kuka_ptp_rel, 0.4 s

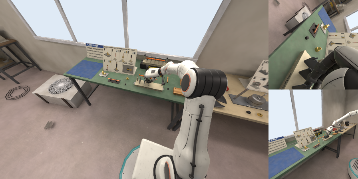R joints -12 34 89 43 50 -137, 717 268 78, 36 5 -93, -1 100 5, 0, tips 21 56 177, 34 75 178, 9 77 178, -14 61 79, -31 59 72. Torso joints 434. Base. Head 20 48. Camera 16 184 718, 63 23 -75, 34 -94 0

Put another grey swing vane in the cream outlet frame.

GRIP(7.1)
SET_thumb({thumb_x -0.1, thumb_y -7.1, thumb_z 0.8})
SET_index({index_x 0.3, index_y 6.8, index_z 0.5})
SET_middle({middle_x 0.2, middle_y 5.8, middle_z 0.7})
SET_ring({ring_x 0.1, ring_y -0.7, ring_z 1.2})
SET_little({little_x -0.3, little_y -0.5, little_z 1.0})
